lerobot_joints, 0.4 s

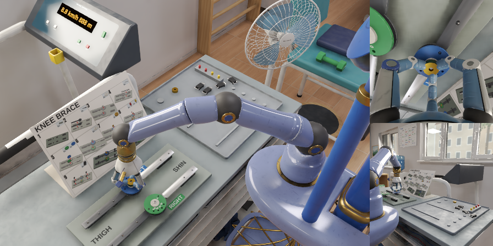R joints -44 56 1 57 0 67 47, 489 434 52, -1 1 -100, 100 -3 -1, 16, tips 0 -18 131, 16 8 131, -9 8 129. Torso joints 538. Base. Camera -133 888 1138, 44 -53 -72, -76 -65 1
{"j1.pos": -44.3, "j2.pos": 55.8, "j3.pos": 1.4, "j4.pos": 57.5, "j5.pos": -0.2, "j6.pos": 66.9, "j7.pos": 46.8, "grip.pos": 11, "thumb_x.pos": 0.0, "thumb_y.pos": -18.4, "thumb_z.pos": 131.3, "index_x.pos": 16.2, "index_y.pos": 7.9, "index_z.pos": 130.5, "middle_x.pos": -8.6, "middle_y.pos": 8.4, "middle_z.pos": 129.3, "t1.pos": 538.3, "forward.pos": 0.0, "left.pos": 0.0, "turn_left.pos": 0.0}

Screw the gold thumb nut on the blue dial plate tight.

{"j1.pos": -44.5, "j2.pos": 56.0, "j3.pos": 1.2, "j4.pos": 57.2, "j5.pos": -0.2, "j6.pos": 67.1, "j7.pos": 47.4, "grip.pos": 12, "thumb_x.pos": 0.0, "thumb_y.pos": -19.5, "thumb_z.pos": 131.3, "index_x.pos": 16.5, "index_y.pos": 9.4, "index_z.pos": 130.8, "middle_x.pos": -9.6, "middle_y.pos": 8.5, "middle_z.pos": 129.4, "t1.pos": 538.3, "forward.pos": -0.1, "left.pos": 0.0, "turn_left.pos": 0.0}
